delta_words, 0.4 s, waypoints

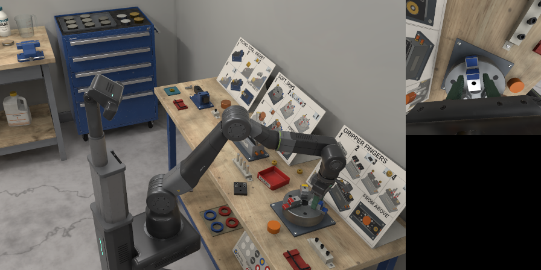R 457 1173 1286, -10 99 6, -63 -1 -78, 41. Base. Camera 2168, 1 56 83, 100 -1 0

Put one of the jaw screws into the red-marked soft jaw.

R left 6 up 42 near 41 ccw 1 tipright 1 close 17 B500500500
